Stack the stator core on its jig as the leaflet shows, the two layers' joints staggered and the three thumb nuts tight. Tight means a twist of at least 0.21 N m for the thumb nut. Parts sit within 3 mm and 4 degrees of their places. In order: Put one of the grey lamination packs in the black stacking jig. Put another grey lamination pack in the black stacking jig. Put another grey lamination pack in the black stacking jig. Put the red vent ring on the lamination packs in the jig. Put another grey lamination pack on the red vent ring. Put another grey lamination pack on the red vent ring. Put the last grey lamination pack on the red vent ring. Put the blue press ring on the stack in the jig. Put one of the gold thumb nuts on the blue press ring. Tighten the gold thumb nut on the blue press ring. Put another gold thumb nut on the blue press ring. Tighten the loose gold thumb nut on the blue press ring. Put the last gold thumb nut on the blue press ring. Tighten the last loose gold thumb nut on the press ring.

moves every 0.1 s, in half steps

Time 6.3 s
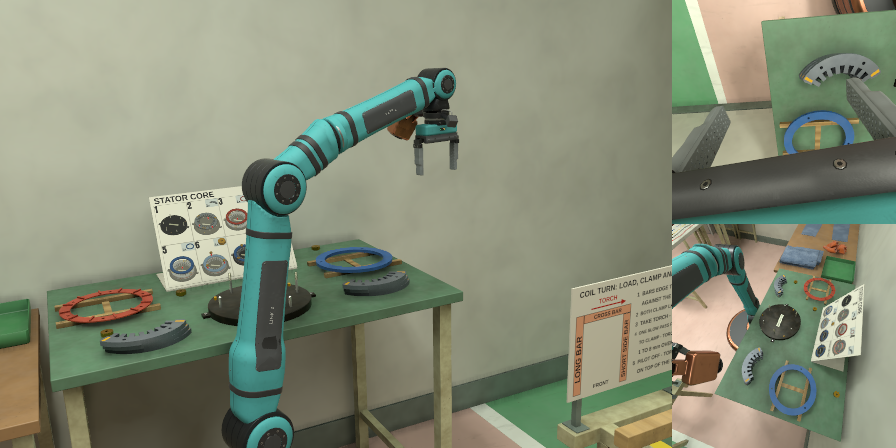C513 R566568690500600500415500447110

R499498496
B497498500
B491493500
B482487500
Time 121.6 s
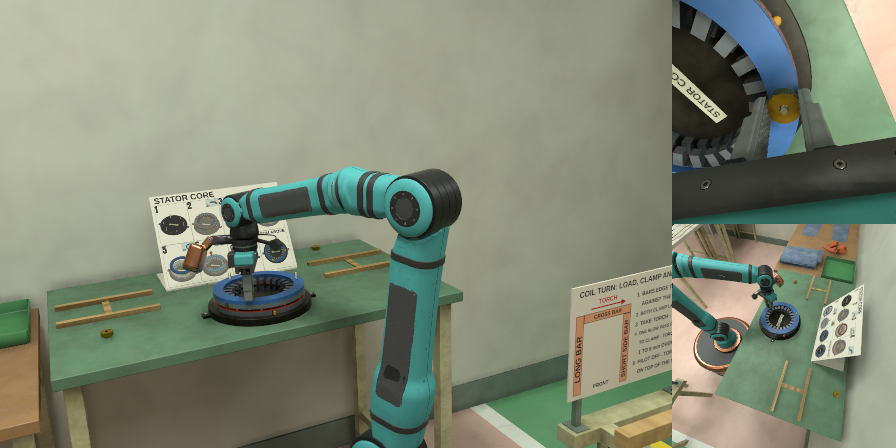C513 R438637648500600500492500400027

R502498499500644500500
R502498499500646500500
R502498499500646500500
R502498499500644500500
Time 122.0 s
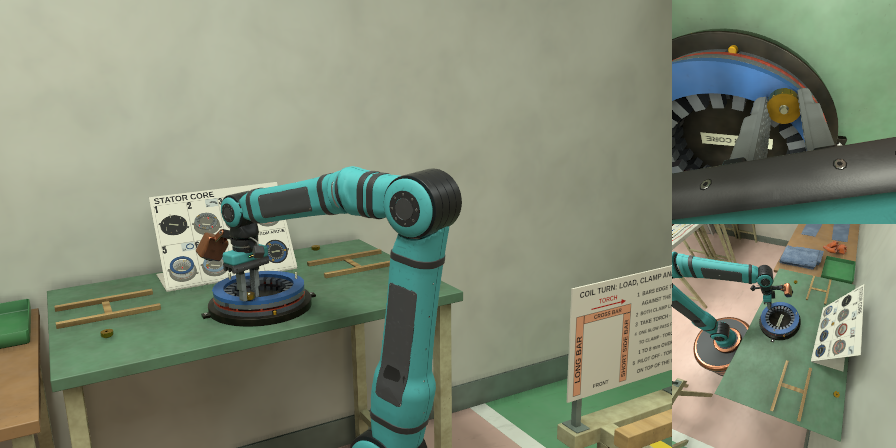C513 R438637648500600500421500439027

R502498499500644500500
R502498499500644500500
R502498499500644500500
R502498499500644500500
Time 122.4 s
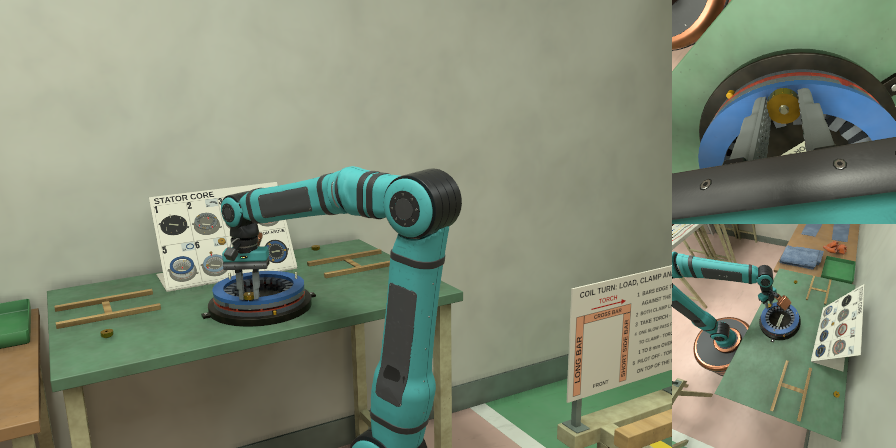C513 R438637648500600500402500517027

R502498499500644500500
R502498499500646500500
R502498499500646500500
R502498499500644500500
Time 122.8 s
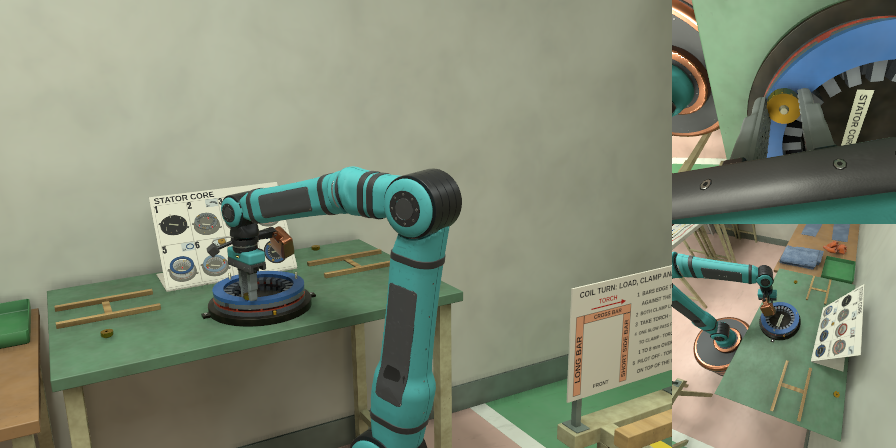C513 R438637648500600500447500585027

R502498499500644500500
R502498499500644500500
R502498499500642500500
R502498499500608500500
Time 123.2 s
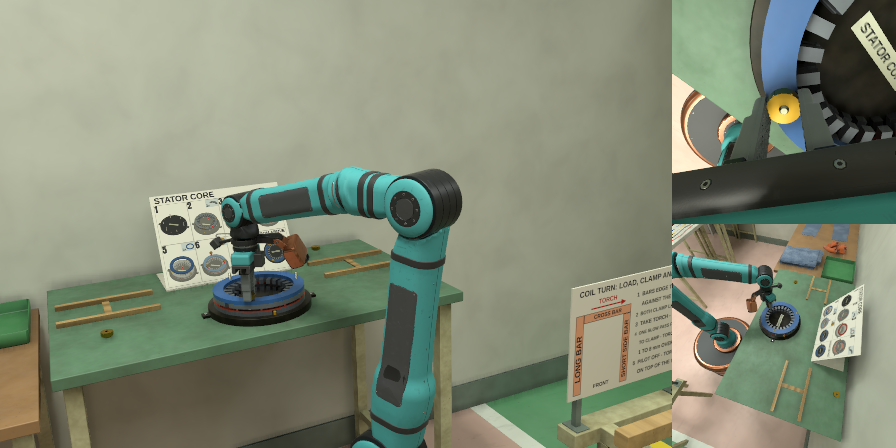C513 R438638648500600500524500597027

R502498499500564500500
hold
hold
R502498499500506500500
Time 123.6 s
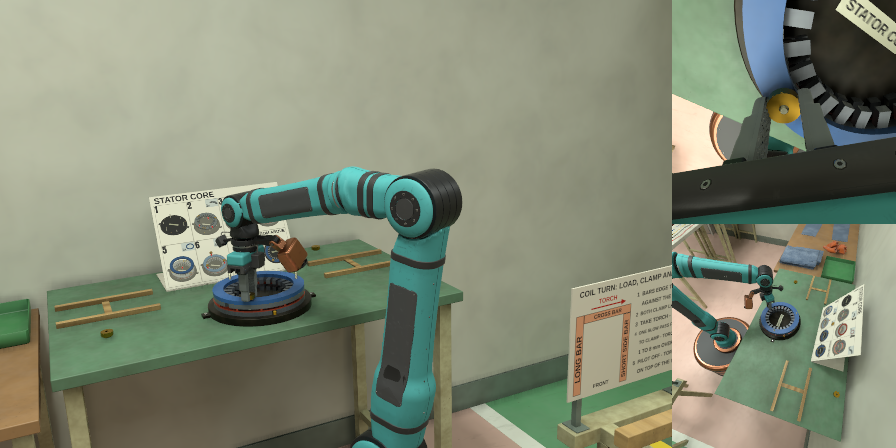C513 R438638648500600500540500591027

hold
hold
R502498499500504500516
hold
hold
